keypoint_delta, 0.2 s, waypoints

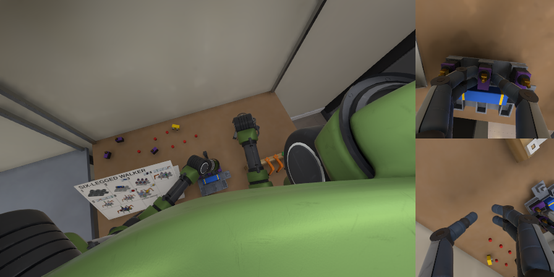R 163 834 372, -2 100 -4, -28 -5 -96, 25, tips 0 -22 146, 12 21 147, -12 21 147. L 7 947 187, -7 100 -2, 95 8 31, 22, tips 0 19 145, 12 -20 146, -12 -20 146. Base. Camera 1006, 0 93 38, 100 0 0

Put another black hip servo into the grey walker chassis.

R500500500501500504499500496t500500499i500500500m500500500 L500500500506500503494499498t500504500i500498500m500498500 B500500500
